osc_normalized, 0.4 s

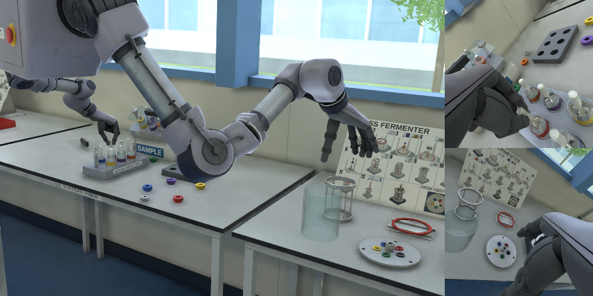R 551 -420 1104, 0 0 -100, 100 -9 0, 96, tips 15 -12 123, 26 105 124, 5 106 125, -16 106 122, -40 102 103. L 432 623 915, 11 -5 -99, -96 25 -12, 2, tips 15 -36 124, 21 -57 127, 5 -49 123, -12 -43 56, -28 -40 51. Base. Camera -370 -1117 1425, 60 76 -27, 79 -61 3

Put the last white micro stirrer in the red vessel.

[0.000, 0.000, 0.000, 0.000, 0.000, 0.000, -1.00, 0.000, 0.000, 0.000, 0.000, 0.000, 0.000, 0.000, 0.000, 0.000, 0.000, 0.000, 0.000, 0.000, 0.000, 0.000, -0.002, 0.006, -0.061, 0.000, 0.000, 0.000, 1.00, 0.000, 0.000, 0.000, 0.000, 0.000, 0.000, 0.000, 0.000, 0.000, 0.000, 0.000, 0.000, 0.000, 0.000, 0.000, 0.000, 0.000, 0.000]
